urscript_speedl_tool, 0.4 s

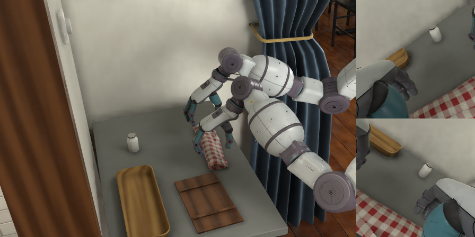R 21 993 1607, 1 100 0, -98 1 -19, 74, tips 22 11 153, 30 105 154, 5 105 154. L 45 991 1412, 0 100 -1, 98 0 19, 75, tips 22 -10 153, 30 -105 155, 5 -106 154. Base. Camera 1912, -4 52 85, 100 9 0

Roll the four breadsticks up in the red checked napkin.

speedl(in_tool([0.000, 0.030, -0.002, 0.00, 0.00, 0.00]), a=5) # right
rq_move(96) # right
set_thumb([0.000, 0.000, 0.000]) # right
set_index([0.000, 0.000, 0.000]) # right
set_middle([0.000, 0.000, 0.000]) # right
speedl(in_tool([0.001, -0.030, -0.001, 0.00, 0.00, 0.00]), a=5) # left
rq_move(94) # left
set_thumb([0.000, 0.000, 0.000]) # left
set_index([0.000, 0.000, 0.000]) # left
set_middle([0.000, 0.000, 0.000]) # left
set_base([0.000, 0.000, 0.000])
